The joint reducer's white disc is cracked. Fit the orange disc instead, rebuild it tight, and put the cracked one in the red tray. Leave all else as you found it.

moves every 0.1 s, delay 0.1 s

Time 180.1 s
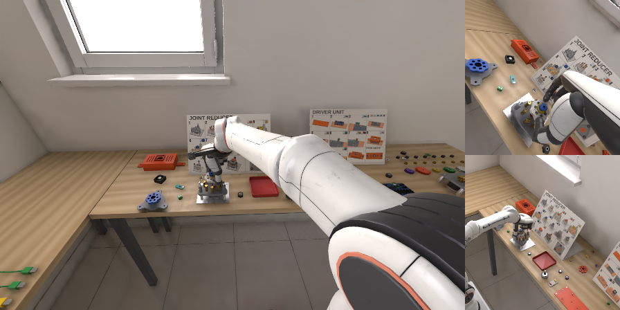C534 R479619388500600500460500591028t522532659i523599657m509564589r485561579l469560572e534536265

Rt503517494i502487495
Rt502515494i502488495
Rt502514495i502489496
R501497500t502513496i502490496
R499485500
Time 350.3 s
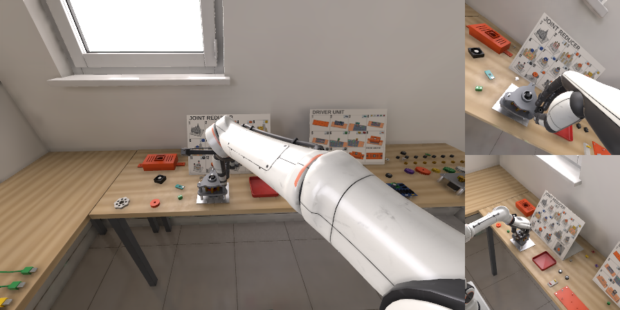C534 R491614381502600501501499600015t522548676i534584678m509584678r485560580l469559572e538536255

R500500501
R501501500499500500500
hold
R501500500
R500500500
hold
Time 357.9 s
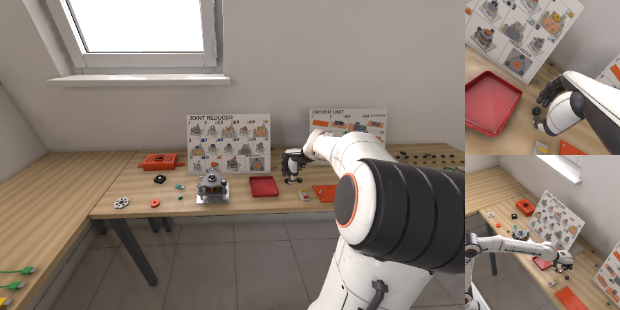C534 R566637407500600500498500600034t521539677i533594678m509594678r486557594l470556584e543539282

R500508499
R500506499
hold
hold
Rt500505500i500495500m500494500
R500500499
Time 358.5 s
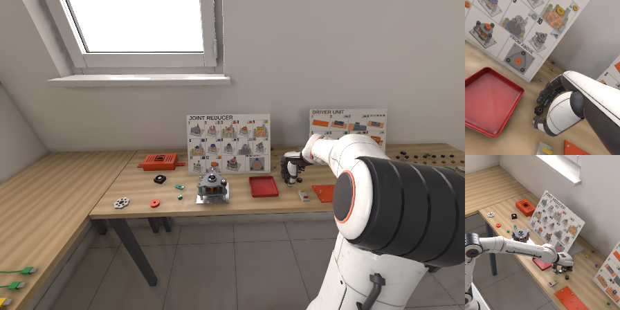C534 R566641408500600500498500600034t521539677i533594678m509594678r486557594l470556584e543539284

Ri500495500m500494500
Rt500505500i500495500m500494500
Rt500505500i500495500m500494500
Rt500505500i500495500m500494500
Rt500506500i500495500m500494500
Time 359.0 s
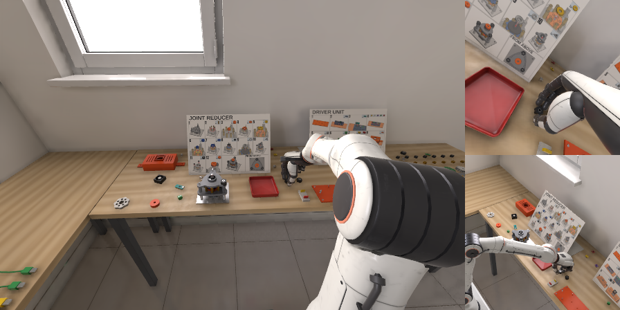C534 R566641408500600500498500600020t522544677i534586678m509584678r486557594l470556584e543539283

Rt500504499i500498500m500498499
R499500500t500511497i499496498m500496497r500501498l500500498
R499498499t501517495i499494497m499493496r500500496l501500496
R500494499t502518494i499493497m499492496r500500496
R500489499t502518495i499492498m499491497r500500496l501501496
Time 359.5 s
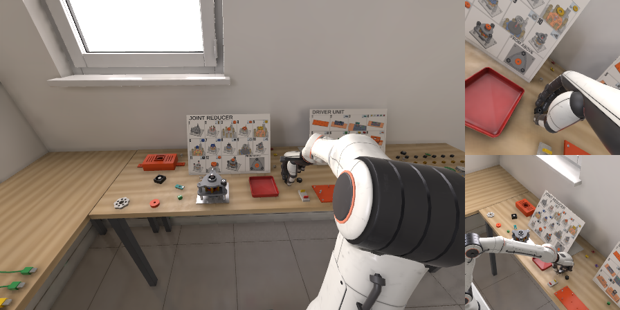C534 R566640408500600500498500600016t521546677i534584678m509582678r486557592l470556583e543539283

R500486500m500491496r500500496l501501496
R500484500t501516495i498491497r500501496
R500484499r500501496l500501497
R500489499r500501496l500501497
hold
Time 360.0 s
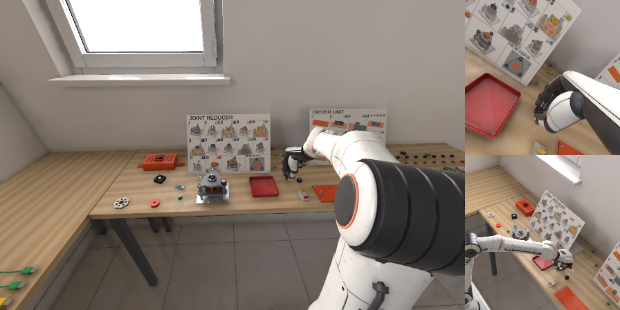C534 R566634408500600500498500600015t521546677i534583678m509582678r486557585l470557577e542538281

Rt502517495r499501496l500501497
hold
hold
Rr500502499l500501499
hold
hold
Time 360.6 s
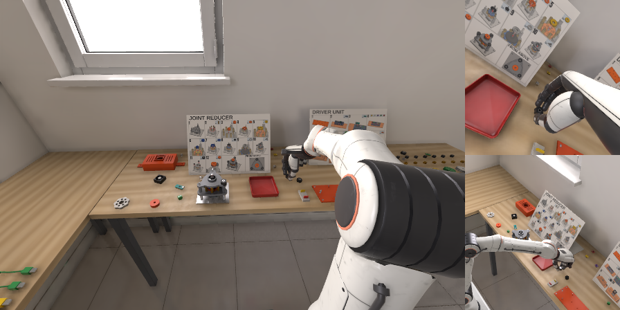C534 R566633408500600500498500600015t521546677i534583678m509582678r486559580l469559573e542538281

R500485499r499502499
R500469499
R500456499
R497452499
R482460498500499500500
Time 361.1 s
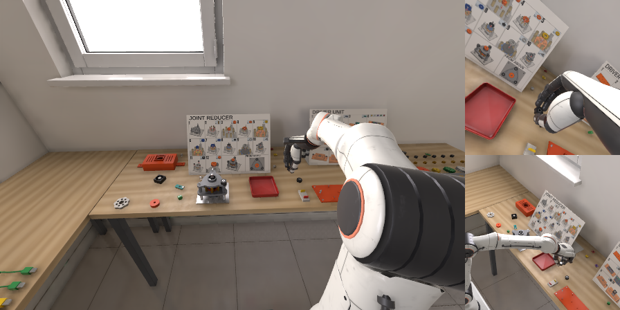C534 R566619408500600501498499600015t521546677i534583678m509582678r485561579l469560572e541538278

R465474497
R453487496499499500500
R449496496
R446499496
R446499495500499501500
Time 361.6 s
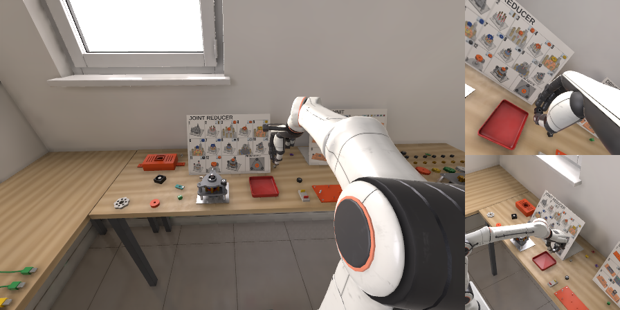C534 R544609406500600500497500600015t521546677i534583678m509582678r485561579l469560572e537536272

R446499495
R446500495500499501500
R447499495
R447499495500498501500
R447499495
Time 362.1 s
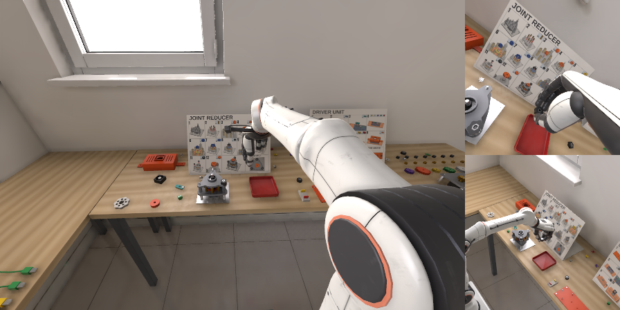C534 R515609404500600500496500600015t521546677i534583678m509582678r485561579l469560572e535536270

R448499495
R447500495
R450500495500499501500
R458500496
R468502497
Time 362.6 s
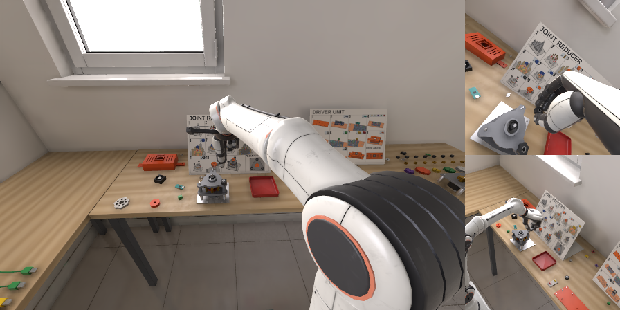C534 R487609402501600500495500600015t521546677i534583678m509582678r485561579l469560572e531537273

R481507498500499501500
R493512498
R499508499t503518495
R501502499
hold
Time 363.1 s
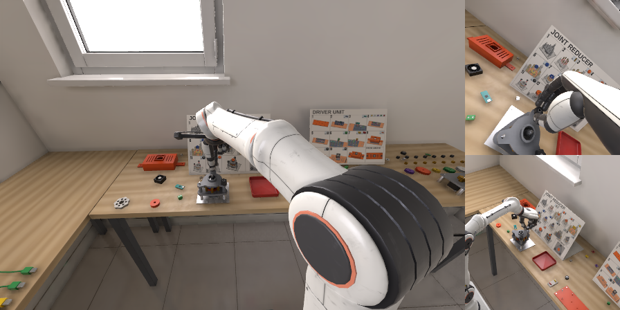C534 R479613402500600500494500600015t522546677i534583678m509582678r485561579l469560572e528537276

hold
hold
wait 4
R500501500
R500503500500500499500
hold
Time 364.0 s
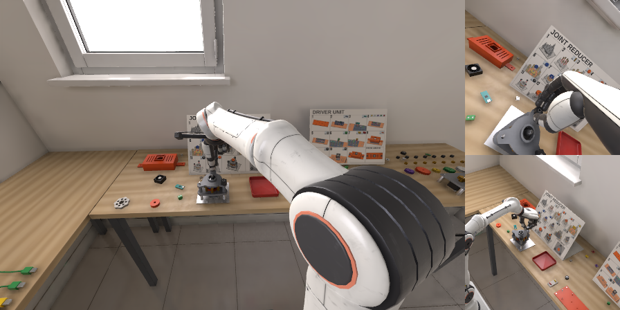C534 R479613402500600500494500600015t522546677i534583678m509582678r485561579l469560572e528537276

R501501499
hold
R500500500
R500500500
hold
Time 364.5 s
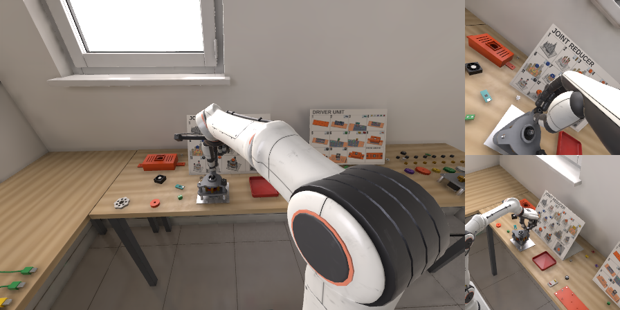C534 R479615402501600500494500600015t522546677i534583678m509582678r485561579l469560572e528537277

R501500499
hold
R501501498
hold
R501500499
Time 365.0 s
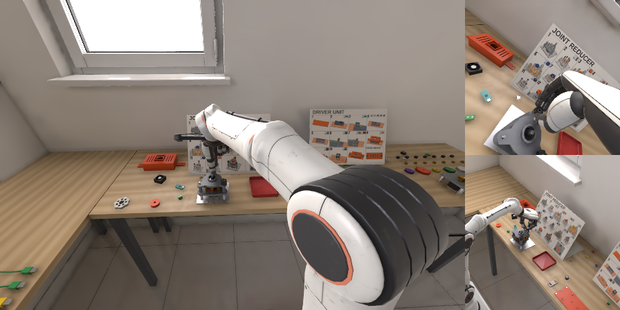C534 R479615402501600500494500600015t522546677i534583678m509582678r485561579l469560572e528537277

R501500500
hold
hold
hold
R501501499500506500500
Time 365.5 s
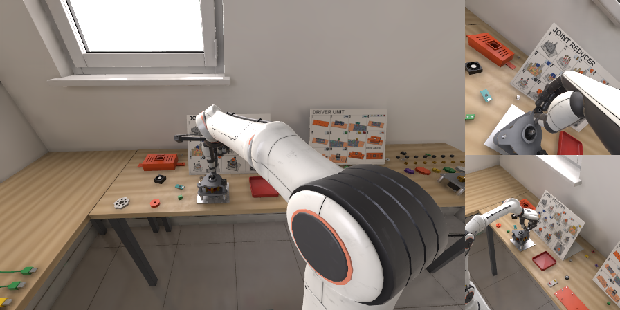C534 R479616402501600500494500600015t522546677i534583678m509582678r485561579l469560572e528537277

R501503499499513500500
R500503498499523500500
R500501498500533500500
R500501498500538499500
R500501498500542499500t501517495m499492497
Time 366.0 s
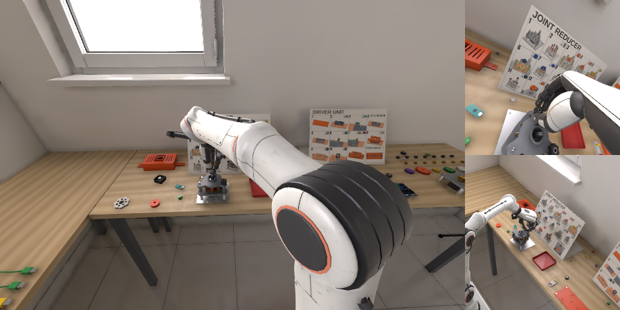C534 R479616402500600500535500594015t522547677i534584678m509582678r485561579l469560572e525538280

R500501498499541498500
R500501499499525498500
R500502499499508499500
hold
hold
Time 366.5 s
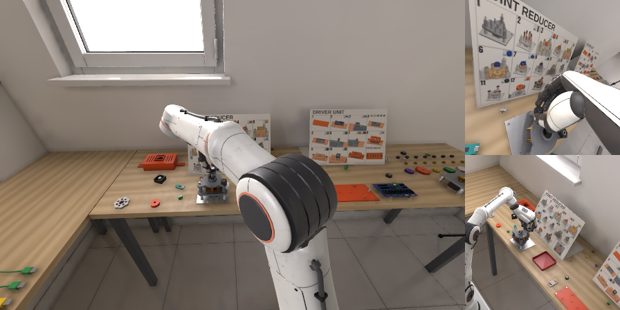C534 R479616402501600501574499568015t521547677i534584678m509582678r485561579l469560572e515543290

Rt501508498i499495499m500496499
Rt500501500i500500501m500499500
Rt500499500i500501500m500501500
Rt500499500i500502500m500502500
Rt500498499i500502499m500502499
Rt500497500i500503500m500503500
Rt500492500i500509500m500511500r500498505l501497503
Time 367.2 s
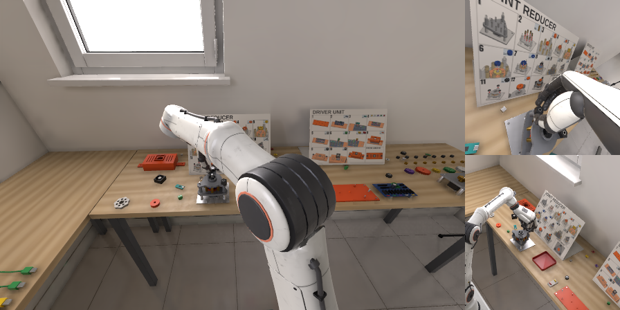C534 R479617402501600500573499568019t521545677i534586678m509585678r485561579l469560572e515544291

Rt500495500m500510500l500498504
Ri499505500m500506500r500497510l501497508
Rr500499506l501499505
R501496499r500500505
R501492499r500500503l501500502
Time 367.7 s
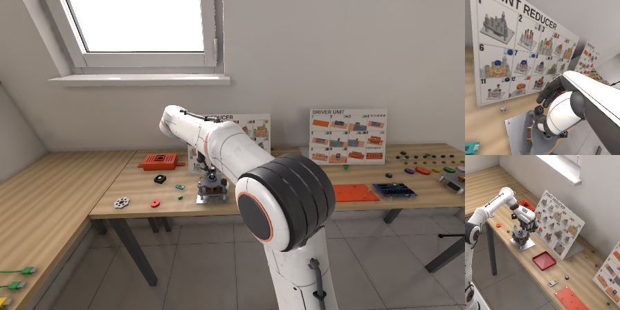C534 R479617402501600500573500568034t521539676i533595678m509594678r486558589l469556580e515544291

R501489499r500499504l500500502
R502486499r500500503l500500502
R510485500500499500500r500499502l500500503
R524486501500495500500
R538490503500491500500
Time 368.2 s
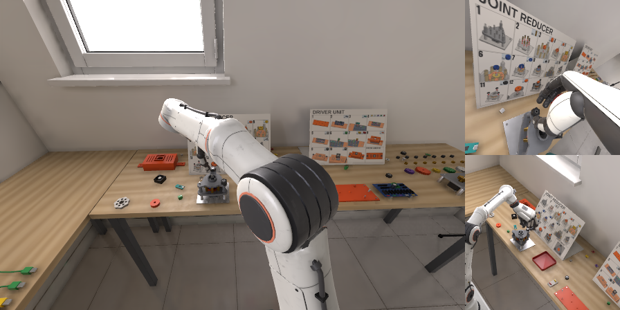C534 R480611402501600500573500568034t521539676i533594678m509594678r486558593l469556583e516543290

R548495504500489500500l501499501
R553498504500488501500
R554498503501488501500
R555498504502488500500
R554498504501488500500
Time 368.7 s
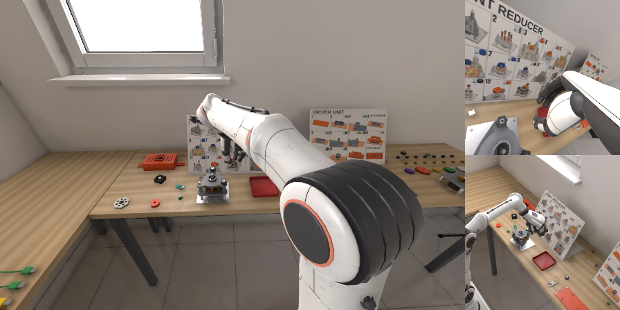C534 R505609404500600499557501582034t521539676i533594678m509594678r486557594l470555585e528538279

R553499504501488500500
R553499504501488500500
R555499504501488499500
R554499504502488499500
R554498504502488500500
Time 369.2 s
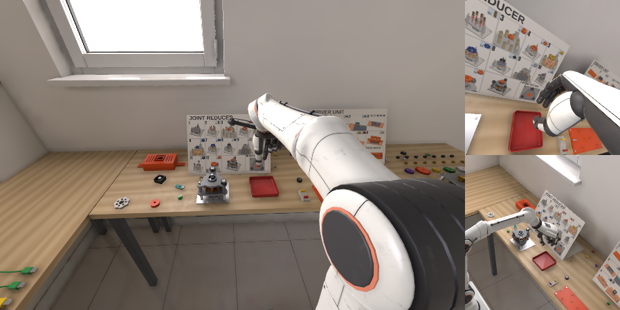C534 R534609406500600498535501594034t521539676i533594678m509594678r486557594l470555585e535536272

R555499503501488500500
R554500504501488500500
R553499504501489500500
R555500504501488499500
R554502504501488499500
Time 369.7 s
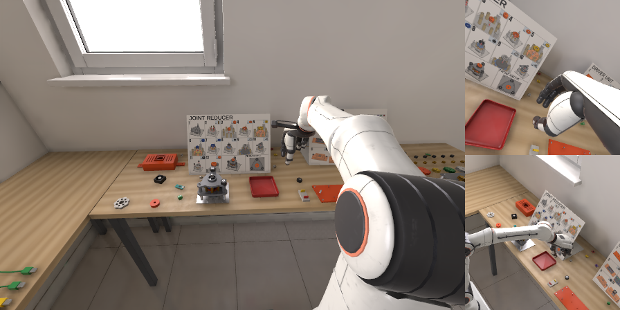C534 R562609408499600499512501599034t521539676i533594678m509594678r486557594l470555585e539537276

R542514502500491500500
R525533501500495500500
R512544500
R504544499
R500536499
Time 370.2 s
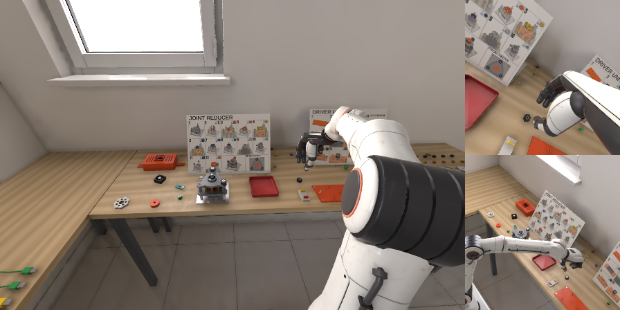C534 R581621410499600499497501600034t521539676i533594678m509594678r486557594l470555585e547540285

R498528499
R499517499
R499507499
hold
hold
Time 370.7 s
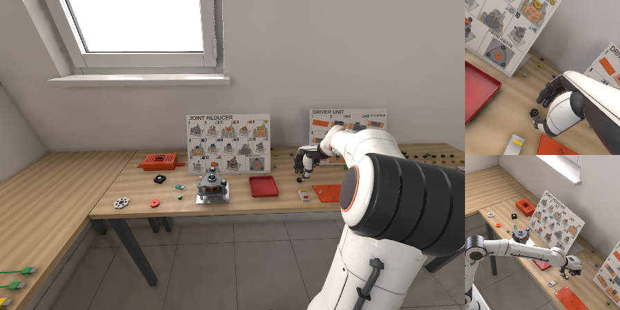C534 R581635410499600500497500600034t521539676i533594678m509594678r486557594l470555585e548541287

hold
hold
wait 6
R498506498
R498512497
R498513497
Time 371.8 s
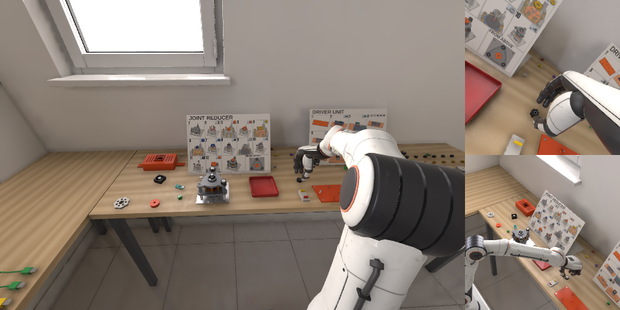C534 R581635410500600500497500600034t521539676i533594678m509594678r486557594l470555585e548541287

R499509498
R499507498
R500506499
hold
hold
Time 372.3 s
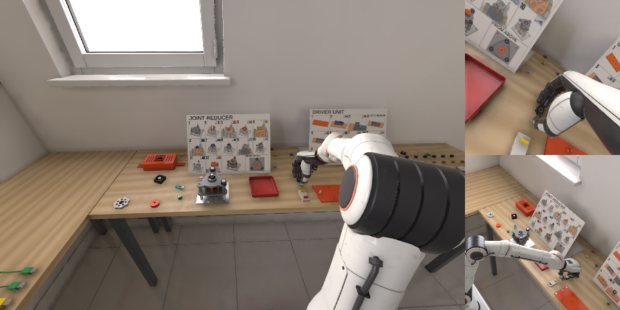C534 R580641409499600500497500600035t521538676i533594678m509594678r486557594l470555585e548541288

R500501499
hold
Rt500502501i500497500m500497500
Rt500504501i500494500m500494500
R500500500t500505500
Rt500507500i500494500m500494500
Rt500507499i500494500m500494500
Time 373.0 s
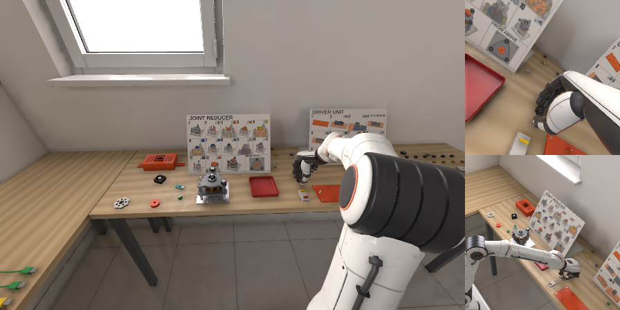C534 R581641409500600500497500600028t522540677i533589678m509589678r486557594l470555585e548541288

Rt500506500i500494500m500494500
Rt500507500i500494500m500494500
Rt500502499i500499499m500499499
Rt500508497i500497498m500497498r500501499l500500499
R500501499t501514495i499494497m500494496r500500496l501500496
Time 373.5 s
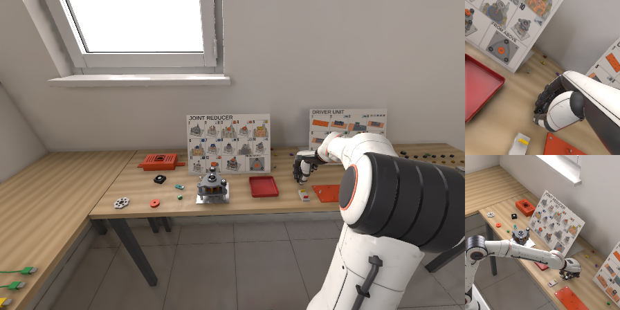C534 R581640409500600500497500600017t522545678i534583679m509583679r486557594l470555585e548541288

R500497499t501519495i499492498m500492497l501501496
R500494499t501517495r500500496l501501496
R500489499r500500496l501501496
R500486499m499491496r500501496
R499484499i498491497r500501496l501501497
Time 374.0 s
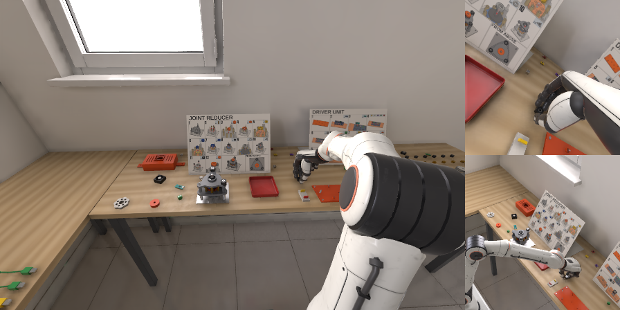C534 R581639409500600500497500600015t522547676i534583678m509584678r486557588l470556579e548541287

R500485499r500501496l500501497
R500489500
Rr500501496l500501497
hold
hold
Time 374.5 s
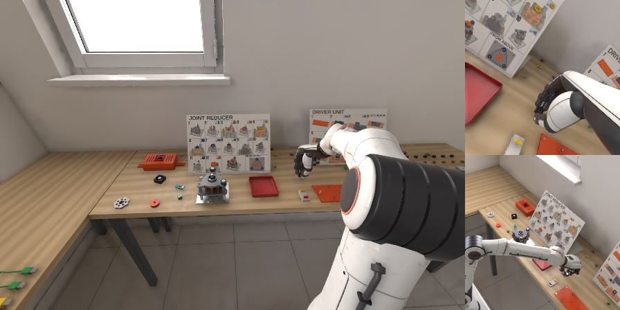C534 R581633409500600500497500600015t522547676i534583678m508583678r486558583l470558575e547540286

Rr499502498l500501498
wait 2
R500485499
R500470499
R500457499
R497455498
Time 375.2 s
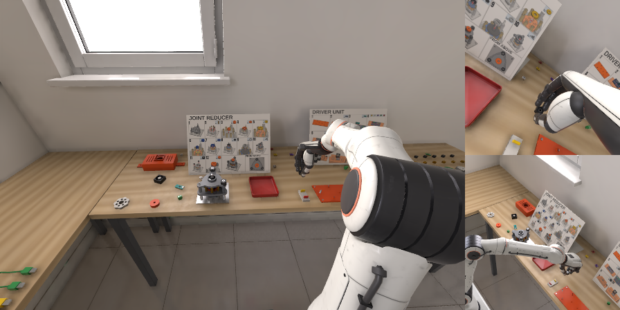C534 R581627409500600500497500600015t522547676i534583678m508583678r486560580l469559572e546540284

R484460495
R469470492
R457484489500499500500
R451494487
R450499486
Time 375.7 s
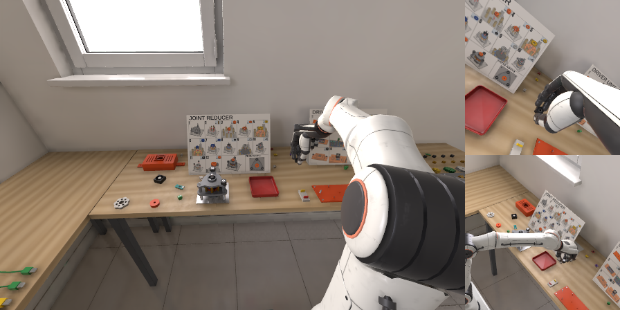C534 R569609406500600501497499600015t522547676i534583678m508583678r486560580l469559572e541537276

R451499487
R451499487
R449499486499499501500
R450499486
R450499487500499501500
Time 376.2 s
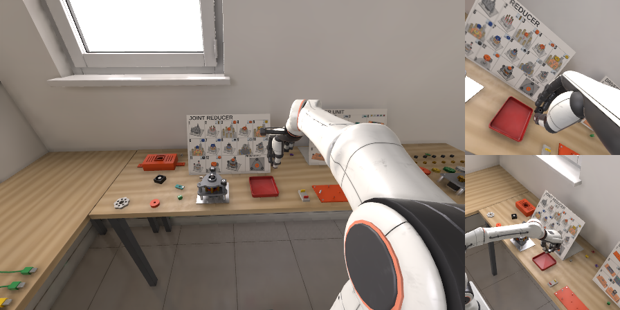C534 R541609399500600500497500600015t522547676i534583678m508583678r486560580l469559572e536536264

R450499487
R450499486500499501500
R450500486499498501500
R450500486
R450500486
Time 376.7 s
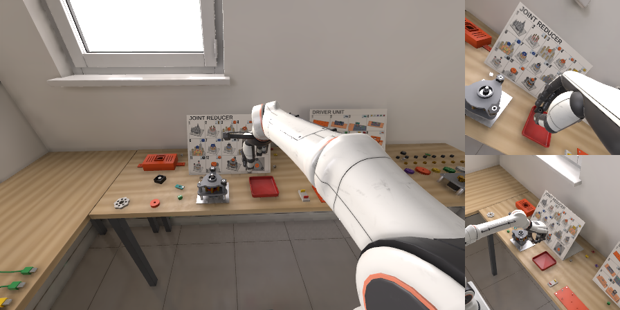C534 R514609393501600501496499600015t522547676i534583678m508583678r486560580l469559572e536535258

R450499486
R451499486
R450500486t502515496r500502499
R451500487499499501500
R455500488
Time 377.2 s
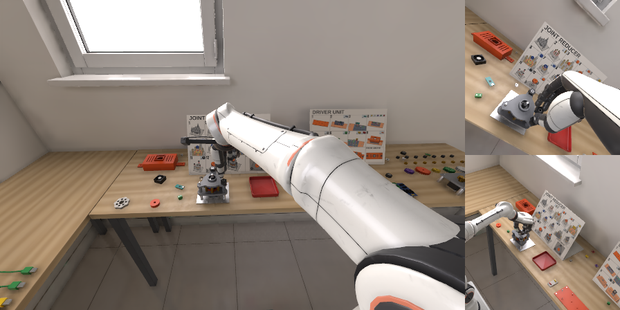C534 R486609385501600500495500600015t522547676i534583678m508583678r486560580l469559572e536535259

R462501489
R470501491500499501500
R483507495
R494512498
R500509499
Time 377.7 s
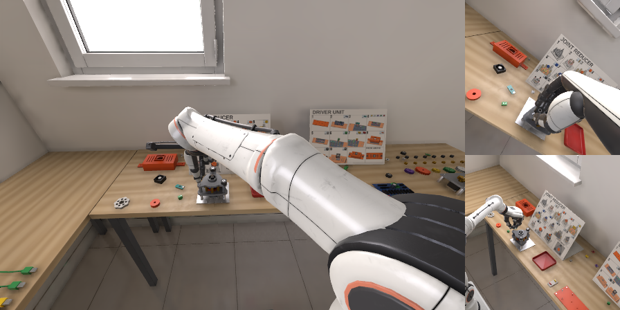C534 R467610381501600500494500600015t522547677i534583678m508583678r486561579l469559572e533536264

hold
R502499500
hold
hold
hold
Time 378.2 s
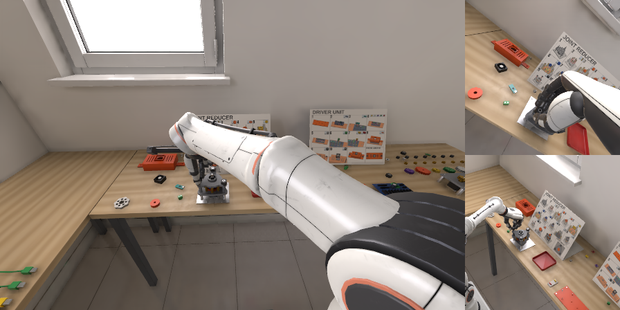C534 R467613381500600500494500600015t522547677i534583678m508583678r486561579l469559572e533536264

hold
R502499500
hold
hold
Ri498490496m500493497
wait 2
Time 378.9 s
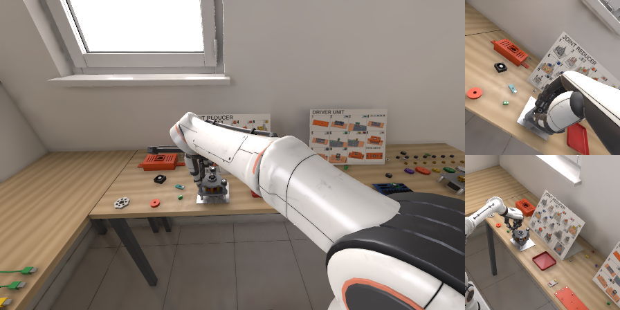C534 R467613381500600500494500600015t522546677i534582678m509583678r486561579l469559572e533536264

hold
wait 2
R500502499
R500504499501500499500
R500503500
R501502500500500499500
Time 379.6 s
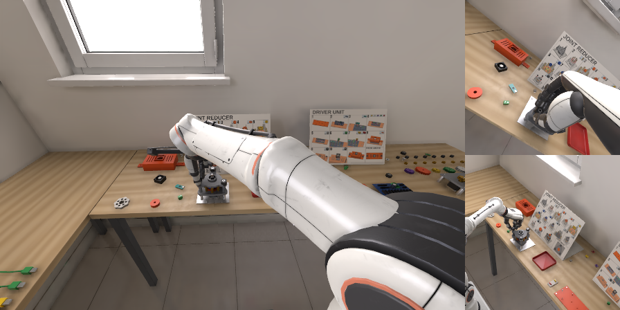C534 R467614381501600501494499600015t522546677i534582678m509583678r486561579l469559572e533536264

hold
hold
R500500500
hold
R500500499
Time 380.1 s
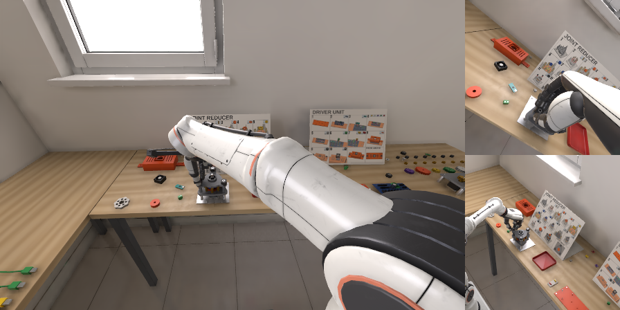C534 R467615381502600501494500600015t522546677i534582678m509582678r486561579l469559572e532536265

R501500498
hold
R501501499
hold
R501501500
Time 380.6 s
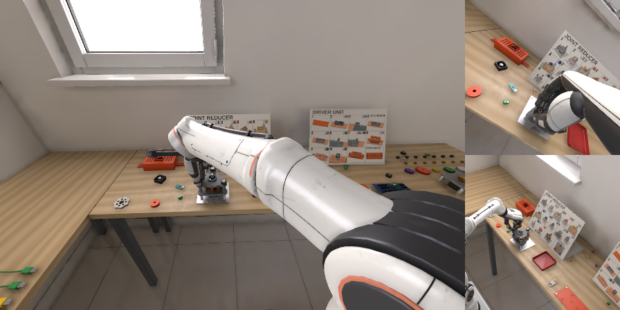C534 R467615381502600501494499600015t522546677i534582678m509582678r486561579l469559572e532536265

hold
hold
hold
R501501499500506500500
R501503499500514500500
